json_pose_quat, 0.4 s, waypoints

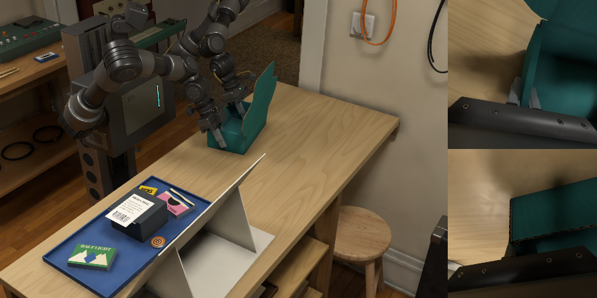R 504 -18 881, 43 9 -90, -20 98 0, 9. L 459 187 870, 42 8 -90, 20 -98 0, 9. Base. Camera 1380 -1245 1879, -48 67 -56, 82 57 -1
{"right": {"position": [0.504, -0.018, 0.881], "rotation": [0.223, -0.098, 0.970, 0.023], "gripper": 0.009}, "left": {"position": [0.459, 0.187, 0.870], "rotation": [0.021, -0.971, -0.099, -0.219], "gripper": 0.009}, "base": [0.000, 0.000, 0.000]}

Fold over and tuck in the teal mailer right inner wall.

{"right": {"position": [0.506, -0.023, 0.868], "gripper": 0.024}, "left": {"position": [0.460, 0.190, 0.865], "rotation": [0.022, -0.970, -0.098, -0.222], "gripper": 0.007}}
